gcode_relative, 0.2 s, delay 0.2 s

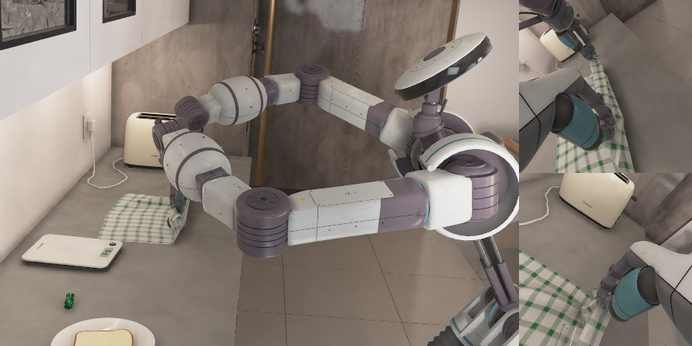R 790 -402 108, 0 0 -100, -2 -100 0, 0, tips 21 58 149, 32 68 154, 6 67 153. L 775 -126 107, 1 -3 -100, -11 99 -3, 0, tips 23 -50 152, 32 -66 155, 6 -61 152. Camera 523 1632 726, 2 -96 -28, -100 -4 7

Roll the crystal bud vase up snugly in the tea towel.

T1 G91 G1 X7.4 Y0.2 Z-1.5
T2 G91 G1 X8.0 Y0.8 Z-1.3
